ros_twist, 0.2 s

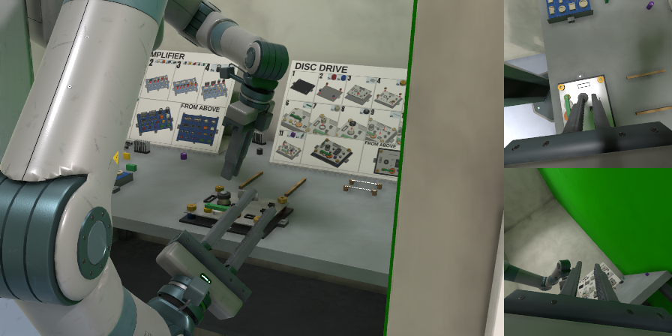R 221 -216 169, 81 36 46, 59 -43 -69, 30. L 356 147 95, -18 27 -95, 83 55 0, 18. Base. Camera -197 -957 512, 46 83 -31, 88 -48 1

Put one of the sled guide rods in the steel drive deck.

right_twist: {linear: {x: 0.000, y: 0.000, z: 0.000}, angular: {x: 0.00, y: 0.00, z: 0.00}}
right_gripper: {position: 0.030}
left_twist: {linear: {x: 0.221, y: -0.004, z: 0.011}, angular: {x: -0.17, y: -0.13, z: 0.03}}
left_gripper: {position: 0.018}
cmd_vel: {linear: {x: 0.000, y: 0.000}, angular: {z: 0.00}}
